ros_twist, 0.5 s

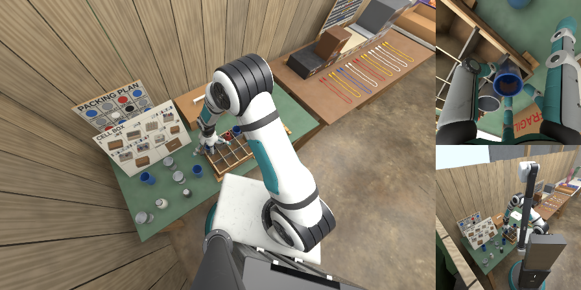R 385 349 95, 0 0 -100, 83 56 0, 63, tips 0 -39 147, 107 -35 135, 23 32 147, -23 32 147, -111 -36 131. Base. Camera 1 204 965, 41 10 -90, 24 -97 0

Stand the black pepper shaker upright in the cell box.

twist: {linear: {x: -0.002, y: 0.002, z: 0.043}, angular: {x: 0.00, y: 0.00, z: 0.00}}
gripper: {position: 0.058}
thumb: {thumb_x: 0.000, thumb_y: 0.007, thumb_z: 0.000}
index: {index_x: 0.002, index_y: 0.000, index_z: -0.001}
middle: {middle_x: -0.006, middle_y: -0.007, middle_z: 0.000}
ring: {ring_x: 0.005, ring_y: -0.008, ring_z: 0.000}
little: {little_x: -0.002, little_y: -0.001, little_z: -0.001}
cmd_vel: {linear: {x: 0.000, y: 0.000}, angular: {z: 0.000}}
